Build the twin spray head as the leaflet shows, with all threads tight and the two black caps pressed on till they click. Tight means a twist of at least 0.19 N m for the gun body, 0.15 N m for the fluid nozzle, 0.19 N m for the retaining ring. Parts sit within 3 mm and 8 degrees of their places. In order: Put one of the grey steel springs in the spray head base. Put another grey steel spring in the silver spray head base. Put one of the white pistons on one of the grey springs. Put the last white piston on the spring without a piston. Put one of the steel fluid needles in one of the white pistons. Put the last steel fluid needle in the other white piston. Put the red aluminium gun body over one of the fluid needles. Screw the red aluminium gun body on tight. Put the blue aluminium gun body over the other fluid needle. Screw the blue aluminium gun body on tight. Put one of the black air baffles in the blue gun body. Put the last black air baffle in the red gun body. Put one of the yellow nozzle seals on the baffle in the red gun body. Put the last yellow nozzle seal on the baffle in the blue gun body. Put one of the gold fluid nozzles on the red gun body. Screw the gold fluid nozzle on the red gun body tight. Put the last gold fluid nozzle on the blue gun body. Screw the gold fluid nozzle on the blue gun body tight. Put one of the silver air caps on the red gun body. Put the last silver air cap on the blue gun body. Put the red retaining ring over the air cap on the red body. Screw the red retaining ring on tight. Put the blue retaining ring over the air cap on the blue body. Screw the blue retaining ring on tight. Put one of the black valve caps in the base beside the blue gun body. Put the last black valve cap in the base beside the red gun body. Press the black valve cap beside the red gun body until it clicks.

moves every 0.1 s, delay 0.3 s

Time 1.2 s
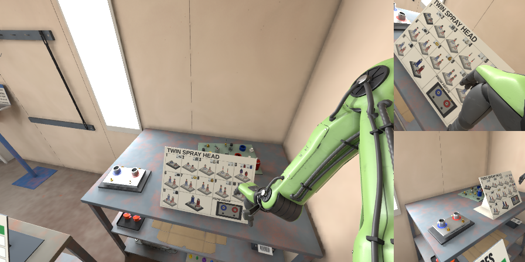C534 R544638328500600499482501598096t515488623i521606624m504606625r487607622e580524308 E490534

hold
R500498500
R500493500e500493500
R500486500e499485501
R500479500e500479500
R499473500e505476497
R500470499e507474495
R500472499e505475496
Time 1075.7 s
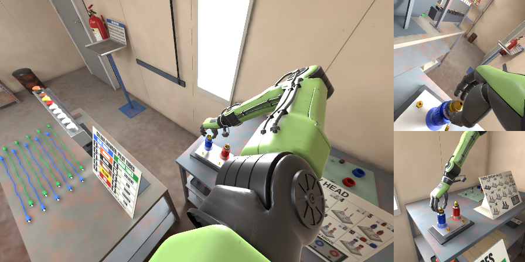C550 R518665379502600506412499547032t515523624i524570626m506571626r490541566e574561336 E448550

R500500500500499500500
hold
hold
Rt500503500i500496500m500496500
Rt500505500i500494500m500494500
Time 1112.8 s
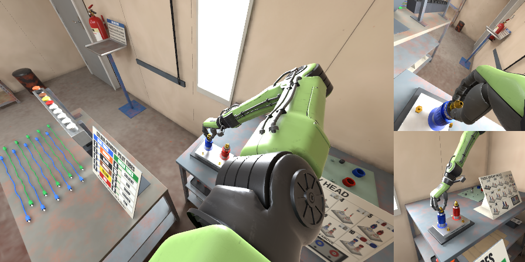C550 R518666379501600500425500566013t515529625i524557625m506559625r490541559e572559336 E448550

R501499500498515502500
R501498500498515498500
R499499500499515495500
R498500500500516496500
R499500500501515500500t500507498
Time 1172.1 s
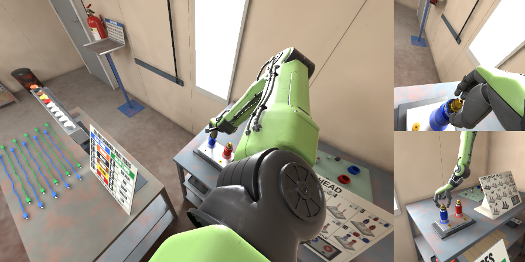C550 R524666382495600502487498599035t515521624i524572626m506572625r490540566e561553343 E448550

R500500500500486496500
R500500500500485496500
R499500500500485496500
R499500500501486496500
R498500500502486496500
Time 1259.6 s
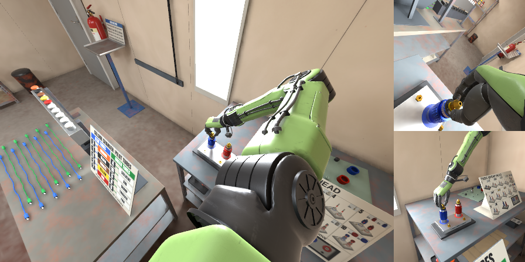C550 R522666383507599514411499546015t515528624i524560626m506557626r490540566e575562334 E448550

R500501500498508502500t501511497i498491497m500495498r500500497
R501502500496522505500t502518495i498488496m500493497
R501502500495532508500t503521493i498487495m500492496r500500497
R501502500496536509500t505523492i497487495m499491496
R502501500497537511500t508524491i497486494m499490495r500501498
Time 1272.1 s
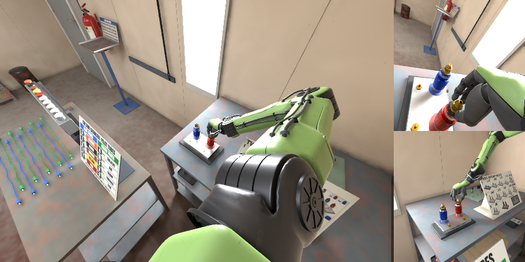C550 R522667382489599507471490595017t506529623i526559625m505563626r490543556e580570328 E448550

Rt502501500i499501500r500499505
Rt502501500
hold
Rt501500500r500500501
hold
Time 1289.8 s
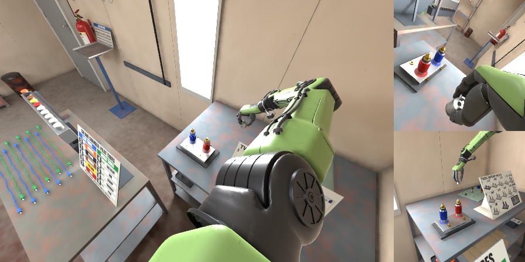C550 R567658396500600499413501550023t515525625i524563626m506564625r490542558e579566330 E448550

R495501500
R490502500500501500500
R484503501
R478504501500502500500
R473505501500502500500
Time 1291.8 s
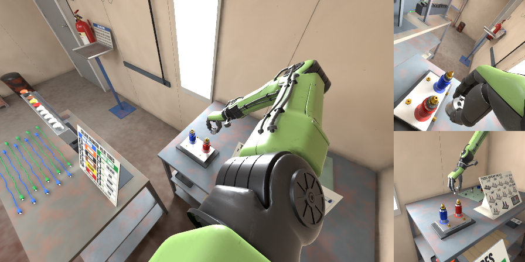C550 R522663387501600499421501561023t515525625i524562626m507564625r490543557e570558338 E448550

R495499495m500497499
hold
hold
hold
R499501500
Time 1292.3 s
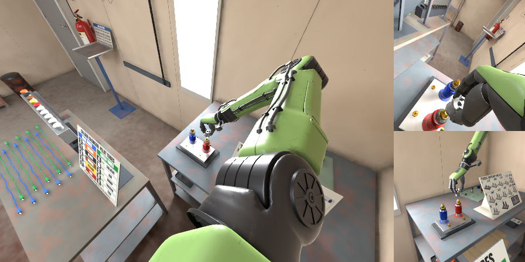C550 R515662382500600499423501564023t514525625i524562626m506564625r490543557e569556339 E448550

R499505500e499505500
R500511500e499511500
R500515500e500515500
R500513500e500513500
hold
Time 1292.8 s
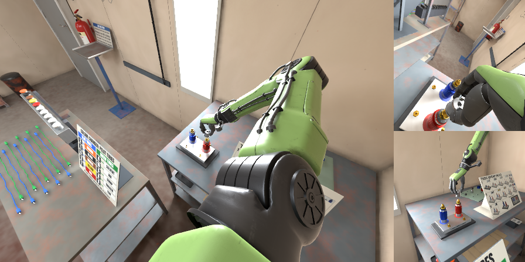C550 R515662382500600499423501564023t514525625i524562626m506564625r490543557e569556339 E448550

hold
hold
hold
hold
R500500501500503500500
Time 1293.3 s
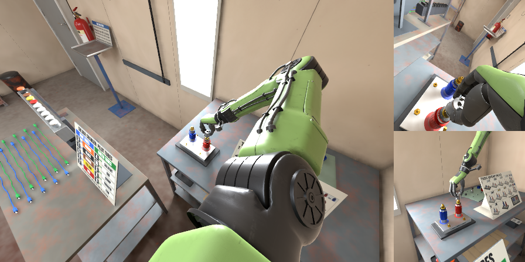C550 R515662382500600499423501564023t514525625i524562626m506564625r490543557e569556339 E448550

R500500501501505500500
R500500500501504500500
R500500499500502500500
hold
hold
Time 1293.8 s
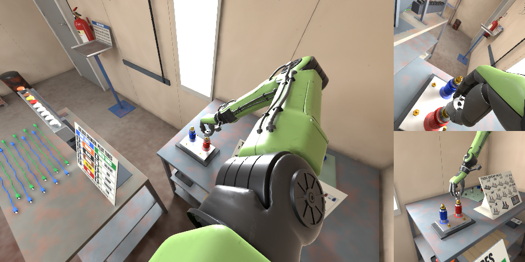C550 R515662382500600500426500567023t514525625i524562626m506564625r490543557e569556339 E448550

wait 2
R500502500
R500508500e499508501
R500514500e499514501
R499515500t503509498i499495498r500500501e499515501
R499510500e499509500
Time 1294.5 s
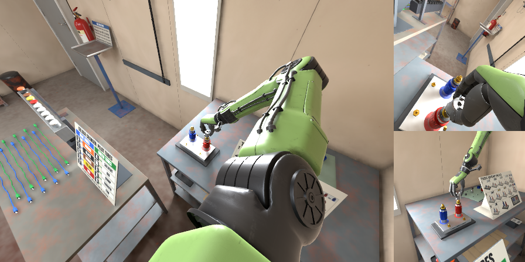C550 R515662382500600499426500568023t514525625i524562626m506564625r490543557e569556339 E448550

hold
hold
R500499499500499500500t500508498
hold
R501500500500499500500
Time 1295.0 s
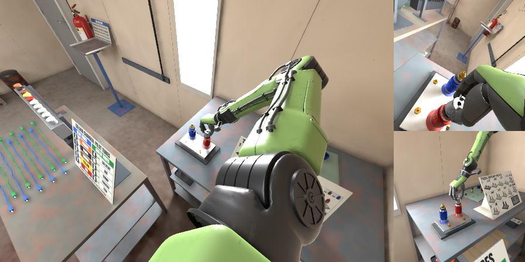C550 R515662382500600499426501568023t516525625i524563626m506564625r490543558e569556339 E448550

hold
hold
hold
R499500499
R499503500e500503500
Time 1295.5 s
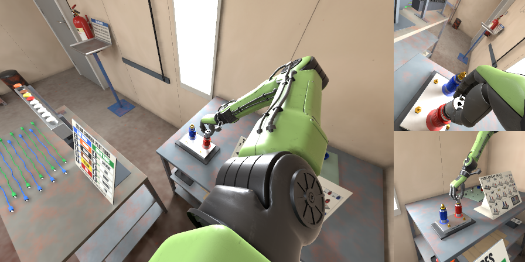C550 R515662382500600499425501567023t515525624i524563625m506564625r490543558e569556339 E448550

R500505500e500505500
hold
hold
hold
hold
R499501499
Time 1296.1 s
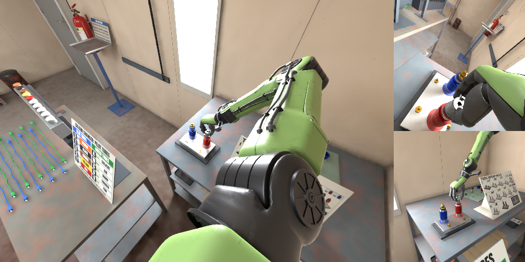C550 R515662382500600499426501567023t515525624i524563625m506564625r490543558e569556339 E448550

R500503500
R500503500
hold
Rt501510498i499494499r500500499
Rt501511498m500497499
Rt501512498i499493498m500496499
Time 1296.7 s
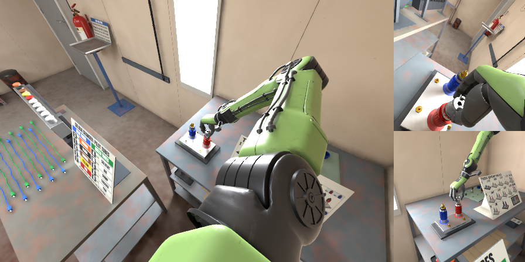C550 R515662382500600499426501567023t515525624i524562625m506563625r490543558e569556339 E448550

Rt501510498i499494498m500497499
Rt500505499i499497499m500499499
Rt500499500i500501500m500501500
Rt500498500i500502500m500502500
Rt500497500i500503500m500503500
Rt500496500i500504500m500504500
Rt500491500i500512500m500510500r500499503
Rt500493500i500512500m500511501r500499505
Rt500497500r500499505
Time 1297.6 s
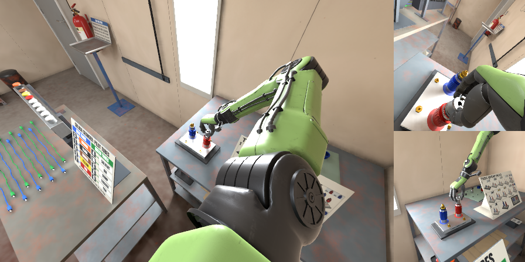C550 R515662382500600499426501567027t515523624i524565626m506566625r490543557e569557339 E448550

Rr500499505
Rm500501500r500499504
Rr500499503
hold
Rr500500501
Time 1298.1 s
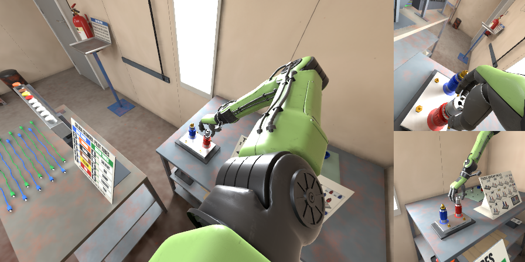C550 R515662382500600499426501567047t515516624i524578626m507578626r490541563e569557339 E448550

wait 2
R499499500
R499494500e499494500
R500485500e499485500
R500477499e500478500
R501474499e500476500
R501476499e500477500
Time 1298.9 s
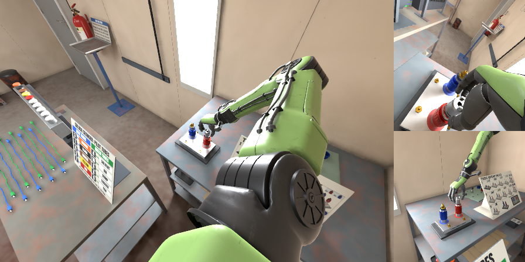C550 R515662382500600499426501567047t515516624i524578626m507578626r490540566e569556339 E448550

R501481499e501481500
R500490499
hold
hold
R502500504500501500500
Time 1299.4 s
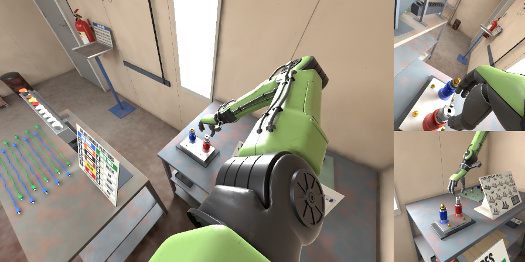C550 R515662382500600499425501567047t515516624i524578626m507578626r490540566e569556339 E448550

R506500508500502500500
R511499513500503499500
R514498517500504499500
R518496522500505500500
R520496524499506500500
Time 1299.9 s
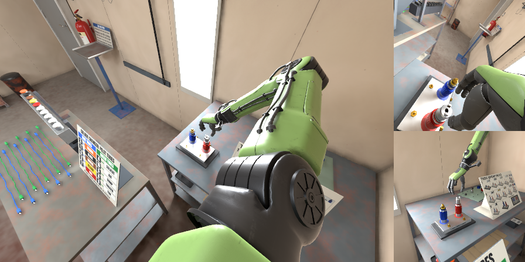C550 R516662384500600499426501568047t515516624i524578626m507578626r490540566e569556339 E448550

R522495525499506499500
R522493524500506499500
R522492524500506500500
R522491522500507500500
R522490522500507499500
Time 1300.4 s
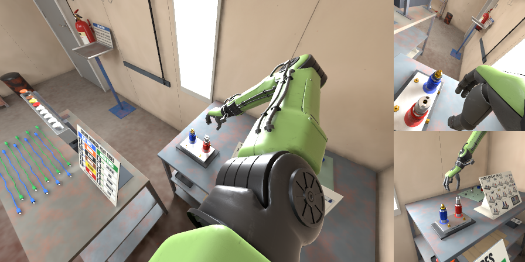C550 R526660395501600498433502574047t515516624i524578626m507578626r490540566e568556340 E448550

R522489521501506499500
R522489521501506500500
R522487521500506500500
R522485520500506500500
R522484520501506500500
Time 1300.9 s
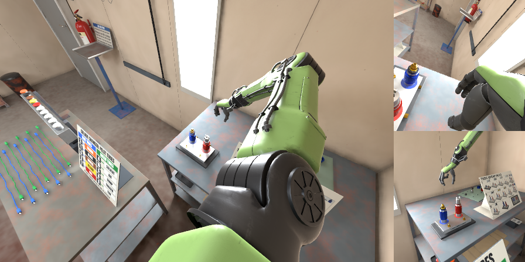C550 R537656407501600498442502581047t515516624i524578626m507578626r490540566e567555340 E448550

R521483519501507500500
R521483518501506500500
R519484516501506499500
R516485513500505500500
R512488510500504500500
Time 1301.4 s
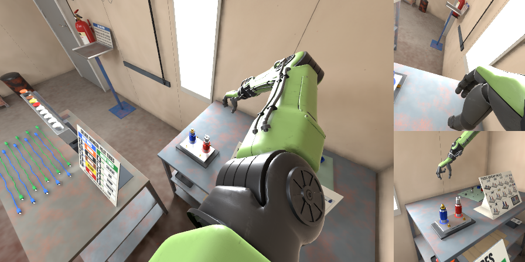C550 R549648417500600499451501587047t515516624i524578626m507578626r490540566e566554341 E448550

R508491507
R504495503
hold
R500500500
hold
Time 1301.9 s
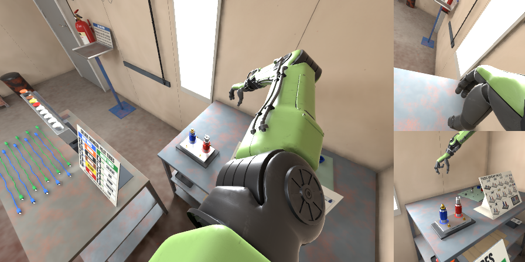C550 R556641424500600499458501591047t515516624i524578626m507578626r490540566e564554341 E448550

hold
B500500492
B500500478
R502500500500501500500 B500500461
B500500448
R503500499 B500500437
R502500499 B500500429
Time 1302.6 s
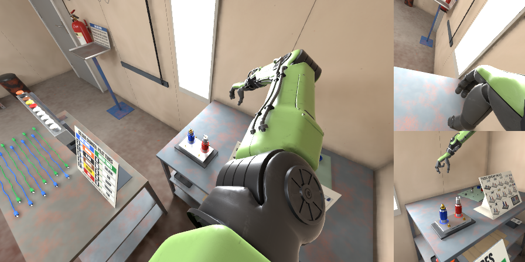C550 R557641424501600499458501591047t515516624i524578626m507578626r490540566e565554341 E448550

B500500426
R500499499 B500500426
B500500430
B500500438
B500500449
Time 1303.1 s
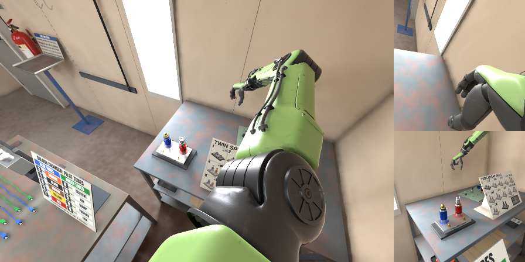C550 R557641424501600499459501591047t515516624i524578626m507578626r490540566e564554341 E448550

R498500500 B500500463
B500500479
R497499500
R496499501
hold
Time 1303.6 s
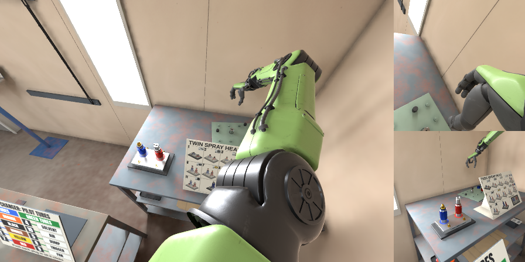C550 R557641424500600499459501591047t515516624i524578626m507578626r490540566e564554341 E448550

hold
hold
hold
hold
R500500499
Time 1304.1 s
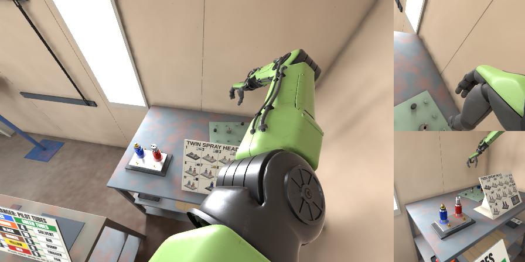C550 R557641424501600499459501591047t515516624i524578626m507578626r490540566e564554341 E448550

R501500499
R502500499
R502500499
R502500499500500501500
R501500499
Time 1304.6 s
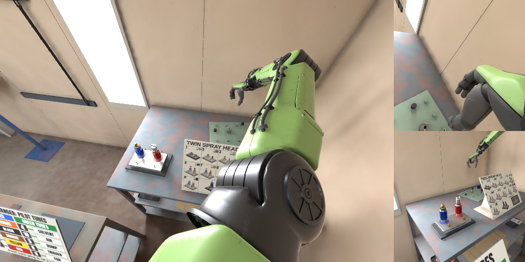C550 R557641424500600499459501591047t515516624i524578626m507578626r490540566e564554341 E448550

hold
hold
R500501500
R500505500
R500510500e500510500
